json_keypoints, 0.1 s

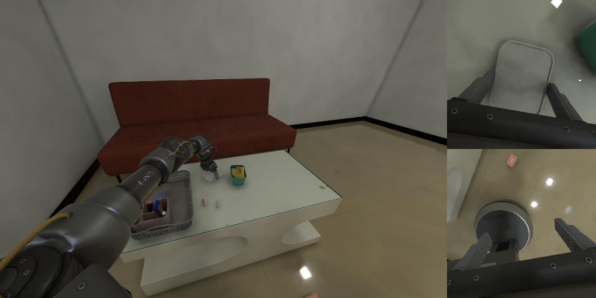R 300 -240 805, 0 0 -100, 0 -100 0, 110. L 735 454 442, 28 -10 -95, -35 -94 0, 91. Camera 129 43 1040, 76 41 -50, 48 -88 0
{"right": {"points": [300.4, -240.4, 925.0, 300.3, -175.4, 805.0, 300.3, -305.4, 805.0]}, "left": {"points": [701.6, 466.2, 556.9, 716.1, 401.4, 442.5, 754.9, 505.8, 442.5]}}

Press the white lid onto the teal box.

{"right": {"points": [300.4, -240.4, 925.0, 300.4, -175.4, 805.0, 300.4, -305.4, 805.0]}, "left": {"points": [701.6, 465.8, 555.7, 718.0, 406.0, 441.2, 753.1, 500.8, 441.3]}}
